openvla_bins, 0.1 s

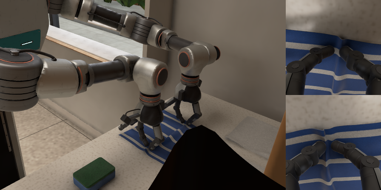R 14 148 831, -4 89 46, -68 -36 64, 6, tips 0 -20 144, 23 103 129, 0 4 146, -23 103 129. L 149 89 957, -4 89 46, 78 31 -54, 6, tips 0 18 144, 23 -101 131, 0 -6 146, -23 -101 131. Base. Camera 535, 5 -88 -47

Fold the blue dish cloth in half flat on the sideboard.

128 128 128 128 128 128 11 128 128 128 128 128 128 128 127 128 128 128 128 128 128 128 128 128 128 4 128 125 127 128 128 128 128 128 126 128 128 128 128 128 128
